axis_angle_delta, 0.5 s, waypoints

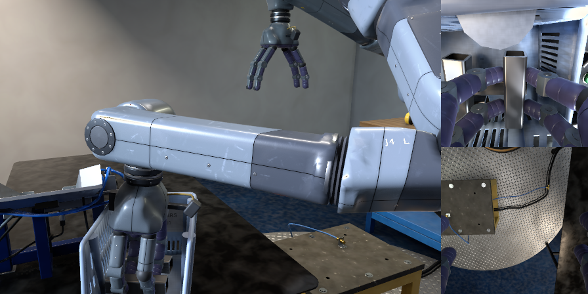R 563 90 1142, 0 0 -100, 0 100 0, 151, tips 22 -87 176, 22 87 176, -22 87 176, -22 -87 176. L 169 619 852, 4 8 -100, -88 47 0, 19, tips 22 19 175, 22 -19 175, -22 -19 174, -22 19 175. Camera -373 718 1210, 88 -41 -23, -42 -91 0

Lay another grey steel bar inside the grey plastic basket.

right position: 0.0 0.0 0.0
left position: 0.0 0.0 0.0; rotation: 0.63 -0.78 0.02 0.1; gripper: 2.5; thumb: 0.0 0.3 0.0; index: 0.0 -0.4 0.1; middle: 0.0 -0.3 0.0; ring: 0.0 0.4 0.1
